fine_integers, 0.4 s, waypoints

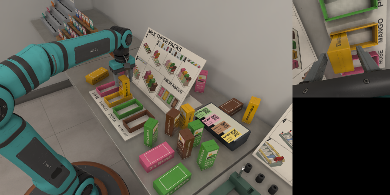R 434 193 105, 0 0 -100, -100 -2 0, 64. Base. Camera 80 -555 694, 42 64 -64, 84 -54 0
43376,19294,10527,22433,-21983,60,6388,0,0,0

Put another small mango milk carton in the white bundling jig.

43302,19328,11466,22436,-21999,41,6388,10,-17,0
